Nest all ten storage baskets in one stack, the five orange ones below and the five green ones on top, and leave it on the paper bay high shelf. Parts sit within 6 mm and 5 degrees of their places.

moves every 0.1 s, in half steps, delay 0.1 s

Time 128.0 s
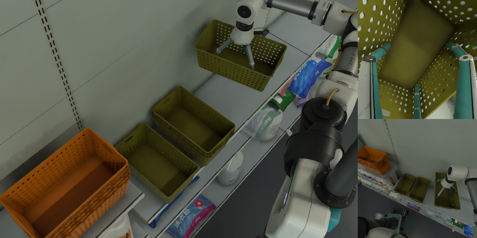C555 R560777510501600500452500412175t500409701i583546699m417546700e643700473

R432444417498486500500m493520493
R431444414500486500500m493520493
R435444413500486500500i508520494m493521493
R437444414500488500500
R439442414498488500500i508520493m492520492
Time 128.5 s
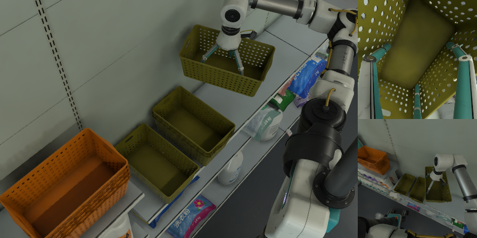C555 R546766492502600500462500408175t500410702i583548700m417548700e634702478

R437442416498486501500
R437444416498486501500e434494523
R437446416500486500500i508520492m492520492
R435446413500486500500e420486521
R435446413500486500500i508520491
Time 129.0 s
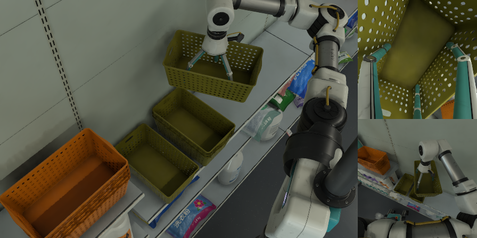C555 R531754474502600499471500404175t500411702i583548700m417548700e619701483

R437444416500486500500
R441444417500486500500e413482509
R439444414500486500500
R437446414500486500500
R436446411500486500500
